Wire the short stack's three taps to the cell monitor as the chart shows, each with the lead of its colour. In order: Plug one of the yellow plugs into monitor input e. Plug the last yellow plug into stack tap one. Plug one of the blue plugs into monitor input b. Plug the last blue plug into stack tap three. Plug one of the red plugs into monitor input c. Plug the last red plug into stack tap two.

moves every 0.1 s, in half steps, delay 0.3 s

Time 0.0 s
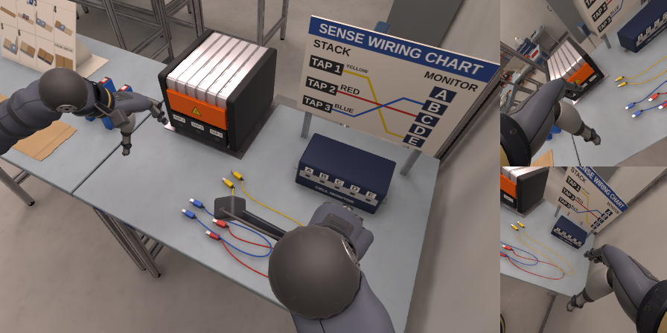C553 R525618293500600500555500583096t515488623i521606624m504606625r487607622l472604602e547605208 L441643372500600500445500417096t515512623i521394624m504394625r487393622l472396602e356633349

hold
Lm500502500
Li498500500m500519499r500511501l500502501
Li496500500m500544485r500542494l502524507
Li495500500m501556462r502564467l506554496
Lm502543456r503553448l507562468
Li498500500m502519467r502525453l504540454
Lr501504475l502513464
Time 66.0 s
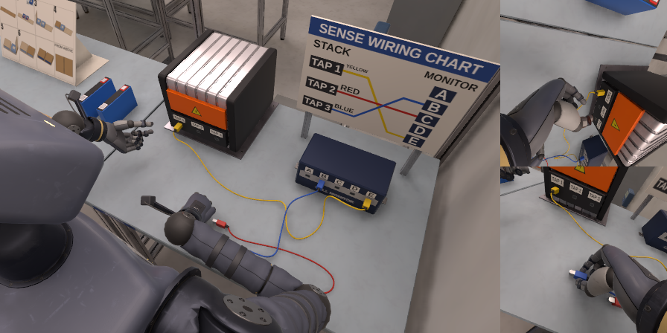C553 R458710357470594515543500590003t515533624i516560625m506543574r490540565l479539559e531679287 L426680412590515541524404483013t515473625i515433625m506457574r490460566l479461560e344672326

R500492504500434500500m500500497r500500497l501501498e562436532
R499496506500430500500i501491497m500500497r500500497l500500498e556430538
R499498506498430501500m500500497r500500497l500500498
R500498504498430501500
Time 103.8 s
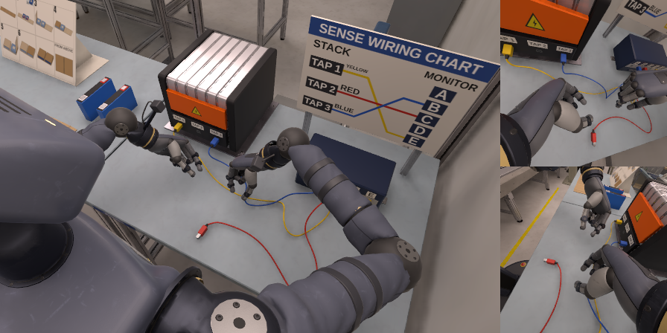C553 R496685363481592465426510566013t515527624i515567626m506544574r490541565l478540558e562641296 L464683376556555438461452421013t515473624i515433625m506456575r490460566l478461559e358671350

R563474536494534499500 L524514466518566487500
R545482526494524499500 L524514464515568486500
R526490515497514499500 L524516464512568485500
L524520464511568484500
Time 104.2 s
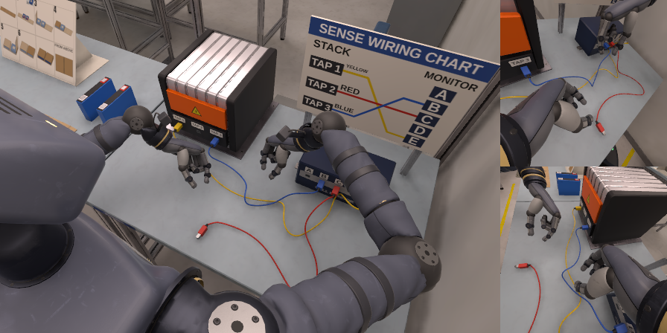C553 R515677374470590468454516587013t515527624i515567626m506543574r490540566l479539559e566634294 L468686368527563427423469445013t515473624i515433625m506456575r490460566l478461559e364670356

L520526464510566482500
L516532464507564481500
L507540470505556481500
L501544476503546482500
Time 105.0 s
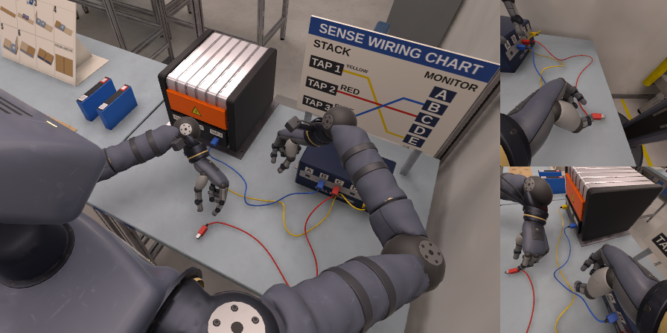C553 R519676377467589469462517591013t515527624i515567626m506543574r490540566l479539560e567633294 L473699354478572435404496528013t515473624i515433625m506456575r490460566l478461559e388673363

hold
L497502495500506500500
L496504490500514500500
L498506485500520500500
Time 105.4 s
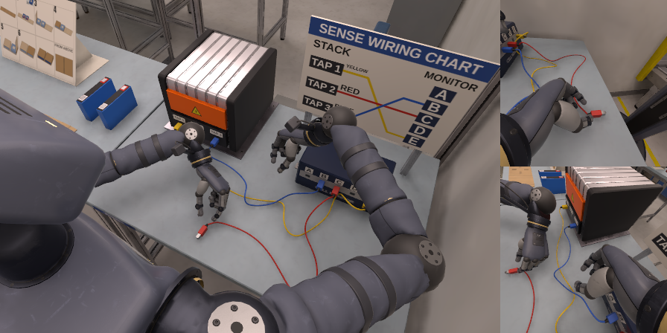C553 R519675377467589469462517591013t515527624i515567626m506543574r490540566l479539560e567633294 L472703353476573436407500536013t515473624i515433625m506456575r490460566l478461559e391674362

L497512480500520500500
L492522479500514500500
L491530482500506500500
L493528488
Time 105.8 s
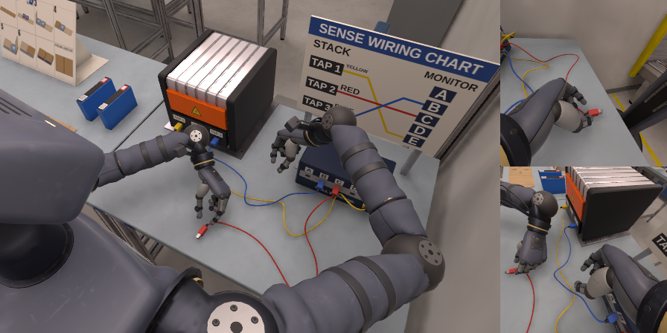C553 R519676377467589469461517591013t515527624i515567626m506543574r490540566l479539560e567633294 L471704351469573439411500546013t515473624i515433625m506456575r490460566l478461559e393673362

L496522493
L498512497
hold
hold
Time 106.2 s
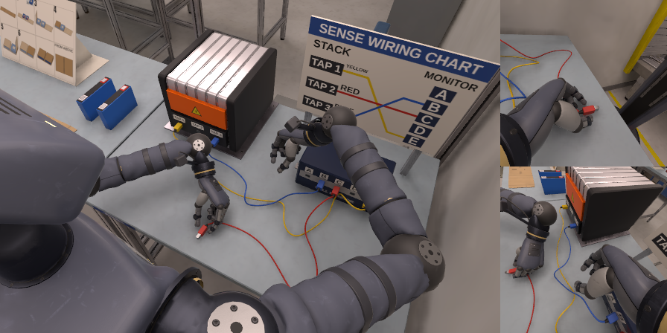C553 R519675377467589469461517591013t515527624i515567626m506543574r490540566l479539560e567633294 L470710347466573441413500550013t515473624i515433625m506456575r490460566l478461559e394675361

Lt500497500i500504500
Lt500496500i500505500
Li500505500
Lt499496500i500505500
Lt499497500i500505500
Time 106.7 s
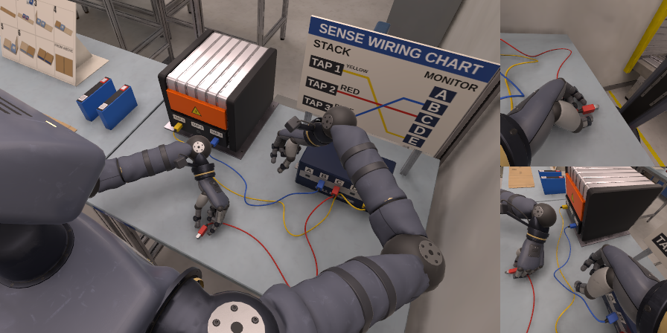C553 R519675377467589469461517591013t515527624i515567626m506543574r490540566l479539560e567633294 L470711347466573441413500550013t515473624i515434625m506456575r490460566l478461559e394675360

Lt500497500i501505500
Lt500496500i501506500
Lt500497499i500504499
Lt501492498i501508497m500500498r500500498l501500499
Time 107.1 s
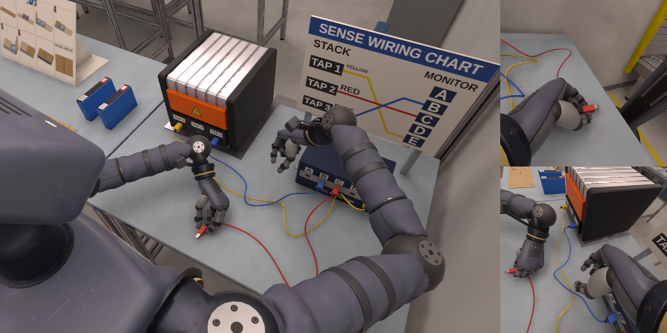C553 R519676377467589469461517591013t515527624i515567626m506543574r490540566l479539560e567633294 L470711347466573441413500550005t515468624i516440626m506456574r490460566l478461559e394675360

L500500500t501487495i502513494m500500497r500500497l501500497
Lt501486495m500500497
Lt501485495i502514495m500500497r500500497
Lm500500497r500500497l501500498
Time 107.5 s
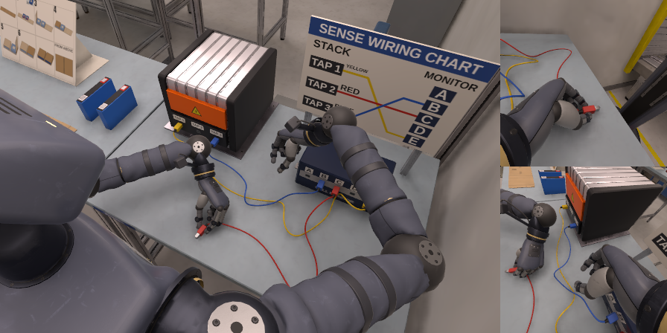C553 R519675377467589469461517591013t515527624i515567626m506543574r490540566l479539560e567633294 L470711347466573441413500550003t515468624i516443626m506456574r490460566l479461559e394675360

Lt502486496m500500497l501499498
Lm500500497r500500497l500499498
L500496500m500500497l500500498
L500482500501490502500m500500497r500499497l500500498
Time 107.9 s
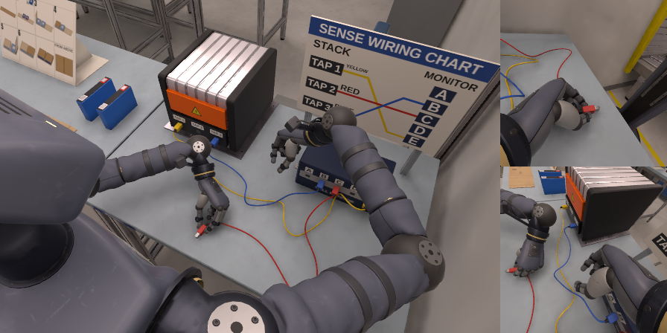C553 R519675377467589469461517591013t515527624i515567626m506543574r490540566l479539560e567633294 L470711347466573441413500550002t515467624i516443625m506456570r490460562l479461556e394675360

L498466501503480505500
L495452503503468508500m500500497r500499498l500499498
L493446507502458511500
L489454516503448517500m500500497r500499498
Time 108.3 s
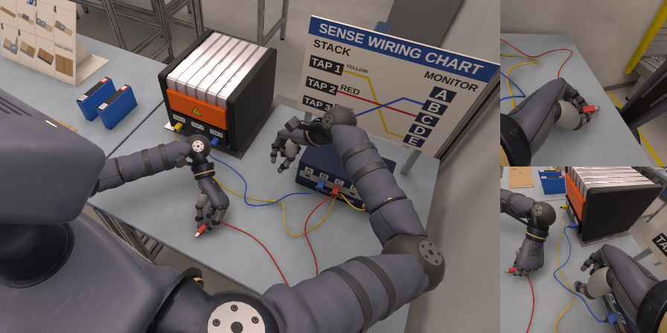C553 R519676377467589469461517591013t515527624i515567626m506543574r490540566l479539560e567633294 L470709347468573440412500547002t515467624i516443625m506456567r490460559l479460553e393675360

L487468525501438521500
L484480531498434523500m500499499l500499499
L483488534493432523500r499498499
L485490533490432522500
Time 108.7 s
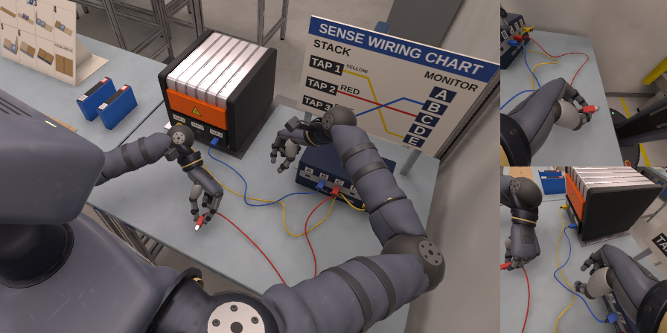C553 R519675377467589469461517591013t515527624i515567626m506543574r490540566l479539560e567633294 L469699349481573434402490518002t515467624i516443625m506456564r490459557l479459552e382674360

L484490531490432522500
L482490532487432520500
L482490535481434519500
L481494538478434518500
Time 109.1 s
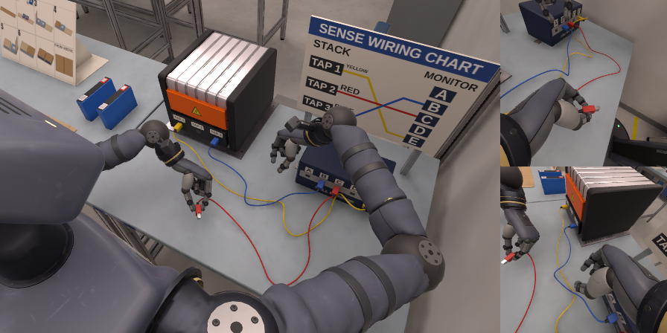C553 R519675377467589469461517591013t515527624i515567626m506543574r490540566l479539560e567633294 L467695355501569428407475474003t515467624i516443625m506455563r490457556l478458551e368672357

L481496538477434516500e477502474
L481496538472436512500
L479498539470436509500
L479502541469436507500
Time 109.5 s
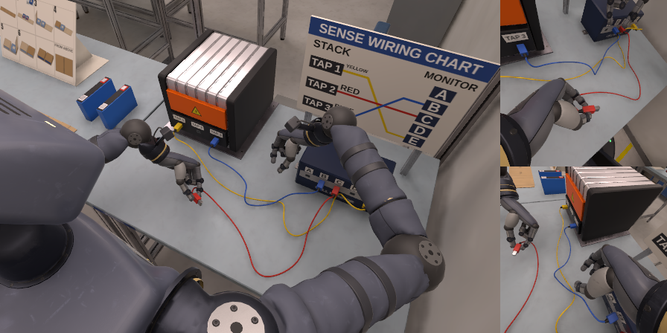C553 R519675377467589469461517591013t515527624i515567626m506543574r490540566l479539560e567633294 L463693364532562428440455434003t515467624i516443625m506455563r490457556l478458551e360671353

L478502544467436504500
L477504547467438499500
L477506547465438496500
L479506546464438492500
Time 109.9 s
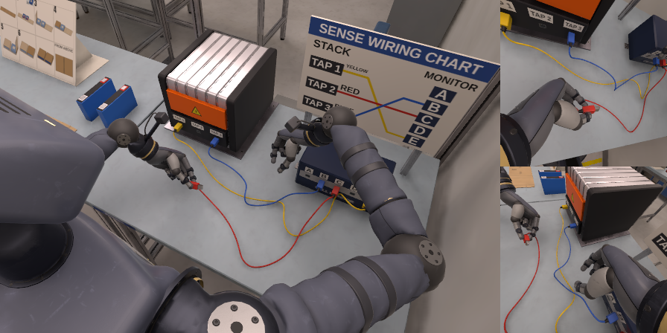C553 R519675377467589469462517591013t515527624i515567626m506543574r490540566l479539560e567632294 L460692373561551439480436426003t515467624i516443625m506455563r490457556l478458551e356672347

L479508546465440489500
L477510547467440485500
L478510549468440482500
L480508548468440480500
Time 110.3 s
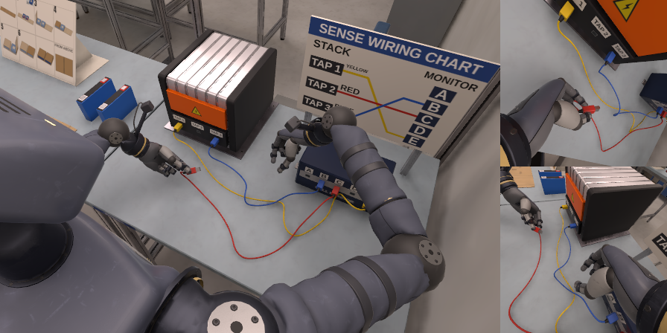C553 R519676377467589469461517591013t515527624i515567626m506543574r490540566l479539560e567632294 L456692384586535464510418444003t515467624i516443625m506455563r490457556l478458551e354674340

L485508547472440477500
L490512549474440476500
L499514548475442475500
L510518546479450478500
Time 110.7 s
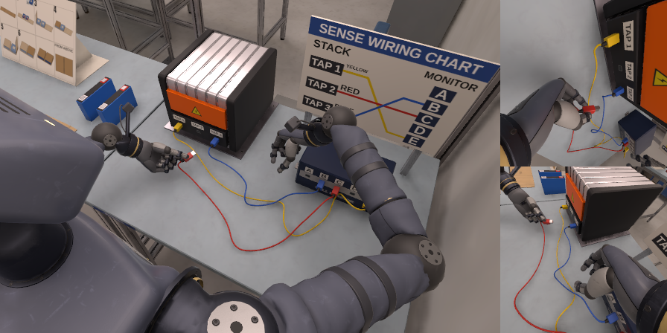C553 R519675377467589469461517591013t515527624i515567626m506543574r490540566l479539560e567632294 L452694397598518500517405473003t515467624i516443625m506455563r490457556l478458551e357680331

L519518542484458482500
L520516537487468487500
L516512525491478489500
L508506514
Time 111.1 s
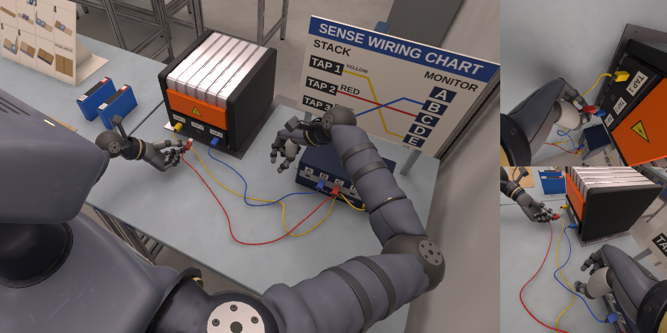C553 R519675377467589469461517591013t515527624i515567626m506543574r490540566l479539560e567632294 L451696409592504539505400497003t515467624i516443625m506455563r490457556l478458551e368686322

hold
L500498500500498500500
hold
L502500499500500500500
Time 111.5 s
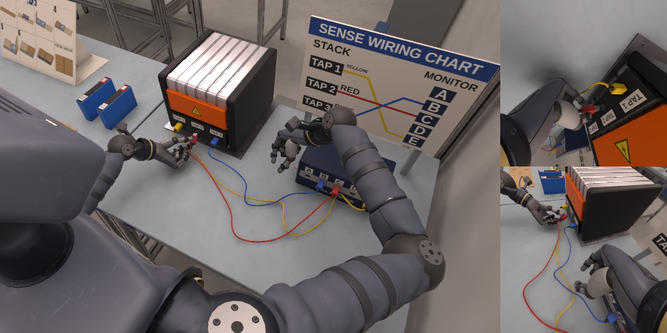C553 R519676377467589469461517591013t515527624i515567626m506543574r490540566l479539560e567632294 L454699415584500554497400504003t515467624i516443625m506455563r490457556l478458551e378689321

L500500500
L500500504498500501500
L501500509t503486496
L504502510498500501500
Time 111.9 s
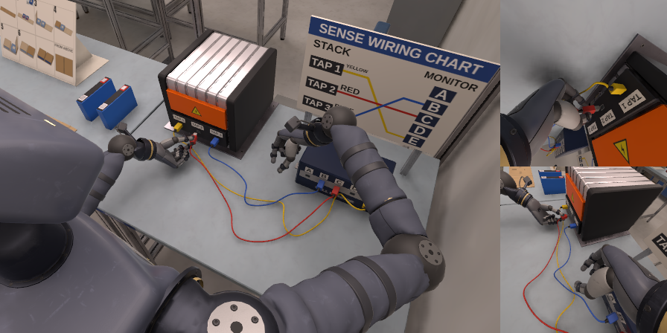C553 R519675377467589469461517591013t515527624i515567626m506543574r490540566l479539560e567632294 L454699415584500555497400504003t515467624i516443625m506455563r490457556l478458551e378690320

L504502510
L505500508498500501500
L505500508
L505500504
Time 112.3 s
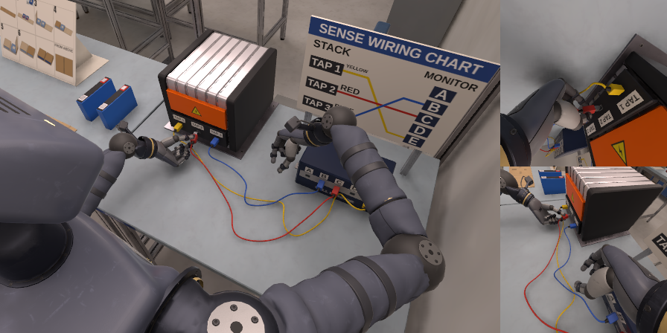C553 R519675377467589469462517591013t515527624i515567626m506543574r490540566l479539560e567632294 L455699417583501555498400505003t516467624i516443625m506455563r490457556l478458551e379689322

L504500500
L506500501500504500500
L502500503499508498500
L498500508495514496500
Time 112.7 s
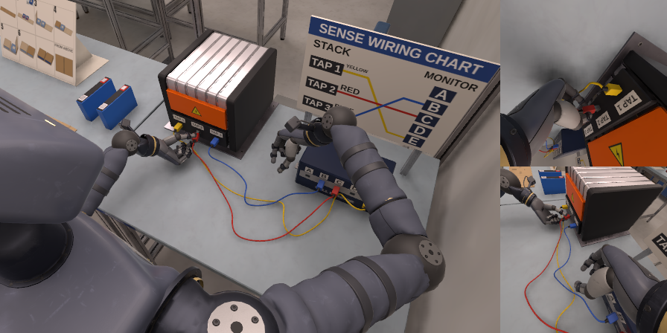C553 R519675377467589469461517591013t515527624i515567626m506543574r490540566l479539560e567632294 L456699418584502555498400506003t516467624i516443626m506455563r490457556l478458551e380689324

L496500512492518495500
L496500512491508496500
L496498512489494497500
L498496508491486501500
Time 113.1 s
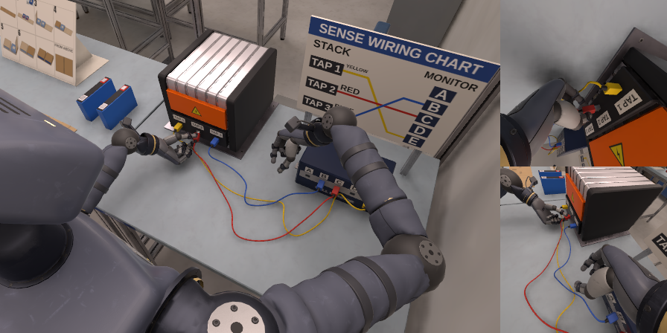C553 R519675377467589469461517591013t515527624i515567626m506543574r490540566l479539560e567632294 L456699419587501550497400508003t515467624i516443626m506455563r490457556l478458551e379689327

L498496508495480503500
L500498507499476506500e532512480
L501498506503476508500t503486496i503515495
L503496505504478510500
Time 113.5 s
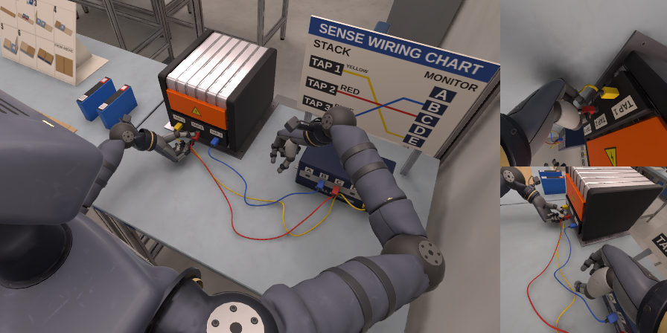C553 R519675377467589469461517591013t515527624i515567626m506543574r490540566l479539560e567632294 L455699420586504550495401515002t514466624i516443626m506455563r490457556l478458551e379688329

L503496505504480510500
L501498506504486507500
hold
L501498506500498500500
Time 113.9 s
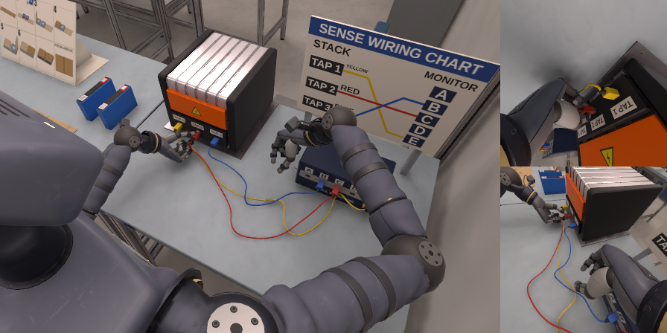C553 R519675377467589469461517591013t515527624i515567626m506543574r490540566l479539560e567633294 L455699421577508563499401514002t513466624i517442626m506455563r490457556l478458551e385690325

hold
hold
hold
L502500511496506498500t503483494i502520492
